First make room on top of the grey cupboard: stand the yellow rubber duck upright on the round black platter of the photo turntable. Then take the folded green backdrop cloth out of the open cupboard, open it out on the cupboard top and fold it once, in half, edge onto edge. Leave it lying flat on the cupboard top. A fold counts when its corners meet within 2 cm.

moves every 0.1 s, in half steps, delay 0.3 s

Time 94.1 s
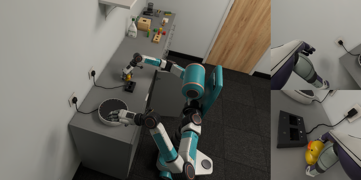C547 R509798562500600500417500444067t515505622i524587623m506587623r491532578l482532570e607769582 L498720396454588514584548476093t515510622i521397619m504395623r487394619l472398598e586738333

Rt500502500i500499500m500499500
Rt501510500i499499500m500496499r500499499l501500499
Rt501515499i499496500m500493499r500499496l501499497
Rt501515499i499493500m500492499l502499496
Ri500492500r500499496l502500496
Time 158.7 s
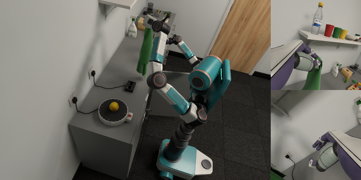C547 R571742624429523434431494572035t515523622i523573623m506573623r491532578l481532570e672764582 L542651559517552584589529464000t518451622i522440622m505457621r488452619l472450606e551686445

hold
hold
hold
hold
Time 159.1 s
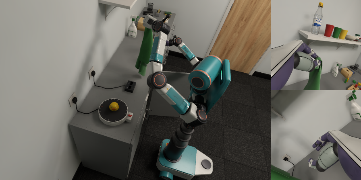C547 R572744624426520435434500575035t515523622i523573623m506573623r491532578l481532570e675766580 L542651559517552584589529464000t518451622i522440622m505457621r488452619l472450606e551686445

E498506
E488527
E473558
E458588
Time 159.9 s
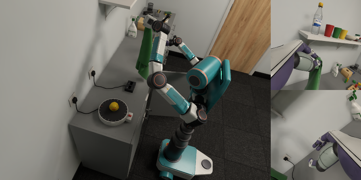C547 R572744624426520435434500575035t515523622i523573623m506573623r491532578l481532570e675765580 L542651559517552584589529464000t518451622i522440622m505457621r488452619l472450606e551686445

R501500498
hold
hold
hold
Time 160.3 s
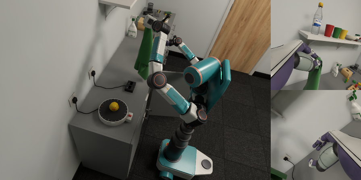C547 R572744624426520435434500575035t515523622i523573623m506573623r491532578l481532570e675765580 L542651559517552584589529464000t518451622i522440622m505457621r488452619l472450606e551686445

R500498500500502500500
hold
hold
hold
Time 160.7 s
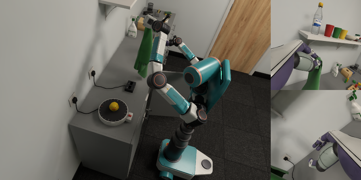C547 R572744624426520435434500575035t515523622i523573623m506573623r491532578l481532570e675765580 L542651559517552584589529464000t518451622i522440622m505457621r488452619l472450606e551686445

hold
hold
hold
hold
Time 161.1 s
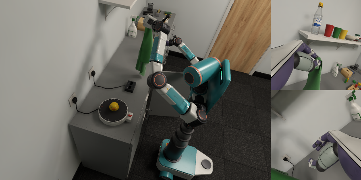C547 R572744624426520436434500576035t515523622i523573623m506573623r491532578l481532570e675765580 L542651559517552584589529464000t518451622i522440622m505457621r488452619l472450606e551686445

hold
hold
hold
hold
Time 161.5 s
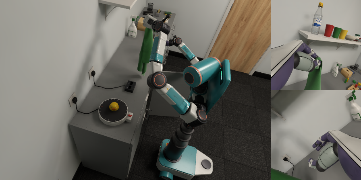C547 R572744624426520436434500576035t515523622i523573623m506573623r491532578l481532570e675765580 L542651559517552584589529464000t518451622i522440622m505457621r488452619l472450606e551686445

hold
hold
hold
hold
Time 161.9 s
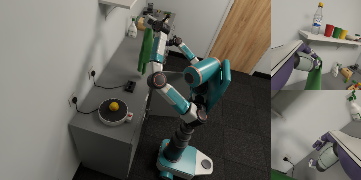C547 R572744624426520436434500576035t515523622i523573623m506573623r491532578l481532570e675765580 L542651559517552584589529464000t518451622i522440622m505457621r488452619l472450606e551686445

hold
hold
hold
hold
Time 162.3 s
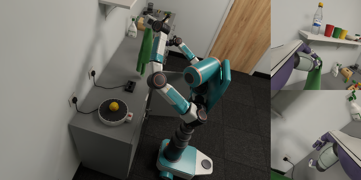C547 R572744624426520436434500576035t515523622i523573623m506573623r491532578l481532570e675765580 L542651559517552584589529464000t518451622i522440622m505457621r488452619l472450606e551686445

hold
hold
hold
hold
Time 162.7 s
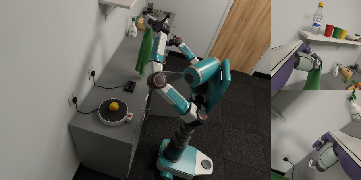C547 R572744624426520436434500576035t515523622i523573623m506573623r491532578l481532570e675765580 L542651559517552584589529464000t518451622i522440622m505457621r488452619l472450606e551686445

hold
hold
hold
hold
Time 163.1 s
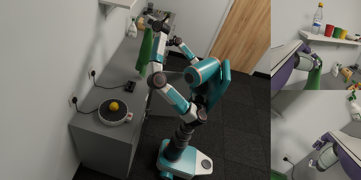C547 R572744624426520436434500576035t515523622i523573623m506573623r491532578l481532570e675765580 L542651559517552584589529464000t518451622i522440622m505457621r488452619l472450606e551686445

hold
hold
hold
hold
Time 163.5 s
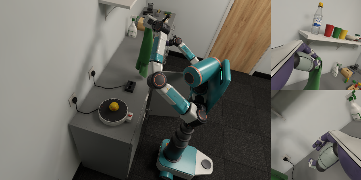C547 R572744624426520436434500576035t515523622i523573623m506573623r491532578l481532570e675765580 L542651559517552584589529464000t518451622i522440622m505457621r488452619l472450606e551686445

hold
hold
hold
hold
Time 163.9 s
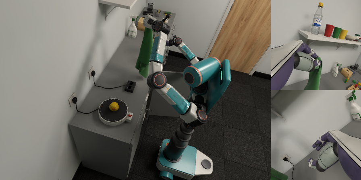C547 R572744624426520436434500576035t515523622i523573623m506573623r491532578l481532570e675765580 L542651559517552584589529464000t518451622i522440622m505457621r488452619l472450606e551686445

hold
hold
hold
hold
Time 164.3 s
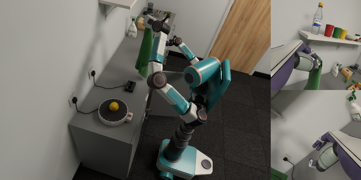C547 R572744624426520436434500576035t515523622i523573623m506573623r491532578l481532570e675765580 L542651559517552584589529464000t518451622i522440622m505457621r488452619l472450606e551686445

hold
hold
hold
hold
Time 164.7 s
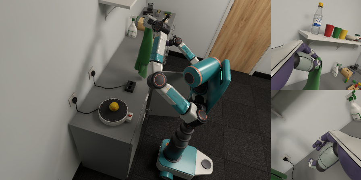C547 R572744624426520436434500576035t515523622i523573623m506573623r491532578l481532570e675765580 L542651559517552584589529464000t518451622i522440622m505457621r488452619l472450606e551686445

hold
hold
hold
hold
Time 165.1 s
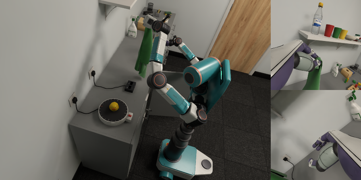C547 R572744624426520436434500576035t515523622i523573623m506573623r491532578l481532570e675765580 L542651559517552584589529464000t518451622i522440622m505457621r488452619l472450606e551686445

hold
hold
hold
hold
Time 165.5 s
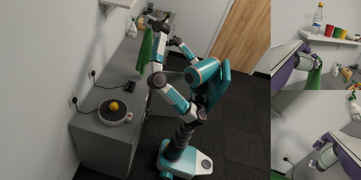C547 R572744624426520436434500576035t515523622i523573623m506573623r491532578l481532570e675765580 L542651559517552584589529464000t518451622i522440622m505457621r488452619l472450606e551686445

hold
hold
hold
hold
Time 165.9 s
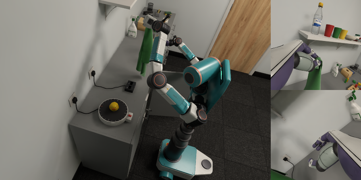C547 R572744624426520436434500576035t515523622i523573623m506573623r491532578l481532570e675765580 L542651559517552584589529464000t518451622i522440622m505457621r488452619l472450606e551686445

hold
hold
hold
hold
hold
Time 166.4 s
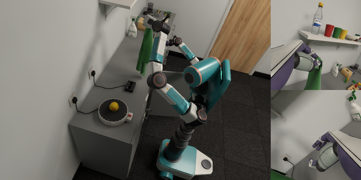C547 R572744624426520436434500576035t515523622i523573623m506573623r491532578l481532570e675765580 L542651559517552584589529464000t518451622i522440622m505457621r488452619l472450606e551686445

hold
hold
hold
hold
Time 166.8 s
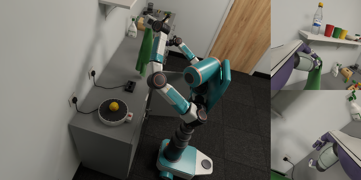C547 R572744624426520436434500576035t515523622i523573623m506573623r491532578l481532570e675765580 L542651559517552584589529464000t518451622i522440622m505457621r488452619l472450606e551686445

hold
hold
hold
hold
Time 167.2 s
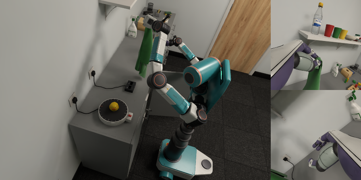C547 R572744624426520436434500576035t515523622i523573623m506573623r491532578l481532570e675765580 L542651559517552584589529464000t518451622i522440622m505457621r488452619l472450606e551686445

hold
hold
hold
hold
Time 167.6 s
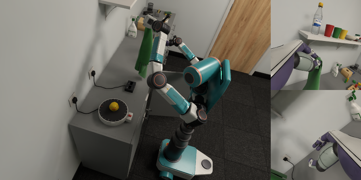C547 R572744624426520436434500576035t515523622i523573623m506573623r491532578l481532570e675765580 L542651559517552584589529464000t518451622i522440622m505457621r488452619l472450606e551686445

hold
hold
hold
hold
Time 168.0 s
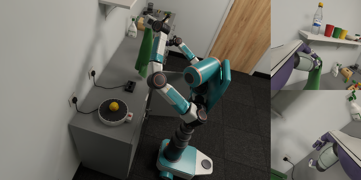C547 R572744624426520436434500576035t515523622i523573623m506573623r491532578l481532570e675765580 L542651559517552584589529464000t518451622i522440622m505457621r488452619l472450606e551686445

hold
hold
Lt504462471
hold
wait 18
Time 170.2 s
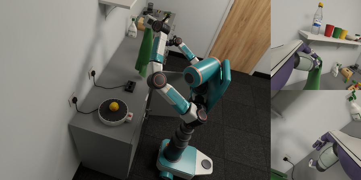C547 R572744624426520436434500576035t515523622i523573623m506573623r491532578l481532570e675765580 L542651559517552584589529464000t518449621i522440622m505458621r488452619l472450606e551686445

hold
hold
hold
hold
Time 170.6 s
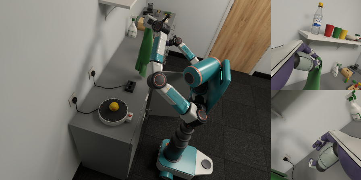C547 R572744624426520436434500576035t515523622i523573623m506573623r491532578l481532570e675765580 L542651559517552584589529464000t518449621i522440622m505458621r488452619l472450606e551686445

hold
hold
hold
hold
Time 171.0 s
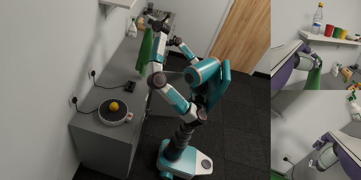C547 R572744624426520436434500576035t515523622i523573623m506573623r491532578l481532570e675765580 L542651559517552584589529464000t518449621i522440622m505458621r488452619l472450606e551686445

hold
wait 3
R478508487499490502500t500498500i500502500m500502500
R453516477496480502500
R438520471495472504500i500501500m500501500
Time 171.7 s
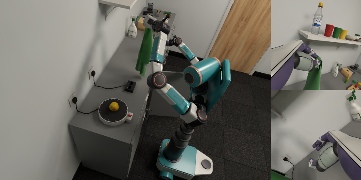C547 R572744624426520436434500576035t515523622i523573623m506573623r491532578l481532570e675765580 L542651559517552584589529464000t518449621i522440622m505458621r488452619l472450606e551686445

R428522464494468505500
R421524459494468505500
R423524456495470504500
R432518457496476502500
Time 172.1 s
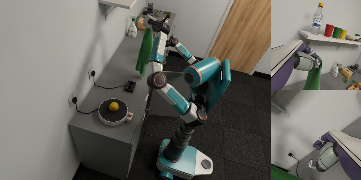C547 R563747619435517426425500566038t515521622i524574623m506574623r491532578l481532570e668764583 L542651559517552584589529464000t518449621i522439622m505458621r488452619l472450606e551686445

R444512461496482502500
R454510461499486502500 L501498498
R457510460500488500500
R457510460500490500500
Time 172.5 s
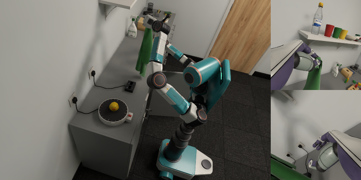C547 R549752611452512413412500548038t515521622i524574623m506574623r491532578l481532570e650764586 L542651559517552584589529464000t518449621i522439622m505458621r488452619l472450606e551686445

R460508460500492500500
R461506458500492500500
R463504459500492500500
R467506464500494500500
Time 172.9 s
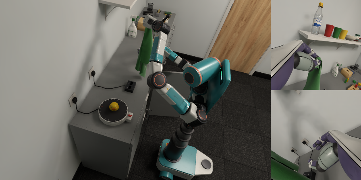C547 R538754601463510408407500537038t515521622i524574623m506574623r491532578l481532570e640767585 L542651559517552584589529464000t518449621i522439622m505458621r488452619l472450606e551686445

R474504472500496500500
R486502485
R498498496
R501498498500500500500
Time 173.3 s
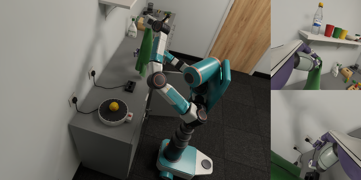C547 R530756592469510406405500532038t515521622i524574623m506574623r491532578l481532570e633769583 L542651559517552584589529464000t518449621i522439622m505458621r488452619l472450606e551686445

hold
R500500500
hold
hold
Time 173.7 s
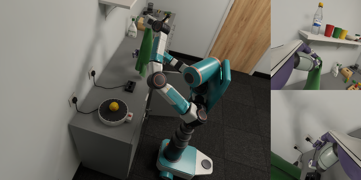C547 R528756590469510405405500531038t515521622i524574623m506574623r491532578l481532570e631769582 L542651559517552584589529464000t518449621i522439622m505458621r488452619l472450606e551686445

R524490507500512500500t500501500m500499500e549498507
R550480516500524500500t500504500i500496500m500496500e597496512
R566474517499532502500t501506499i500497500m500497499r500500499l501500500
R567474516499534502500t502520494i499491498m500491497r500499496l501500498e613498496
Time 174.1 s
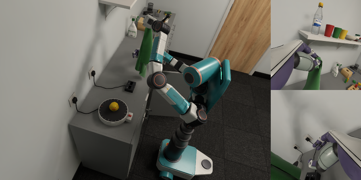C547 R528756590469510405405500531038t515521622i524574623m506574623r491532578l481532570e631769582 L542651559517552584589529464000t518449621i522439622m505458621r488452619l472450606e551686445

R564472511500536500500t500501500i500499500m500499500r500500499l500500501e602506484
R557476503500536500500t500507498i500495499m500496499r500499498l501500500e594502481
R536486484500532500500t499491503i501503501m500503502r500500501l500501502
R513494465498526499500
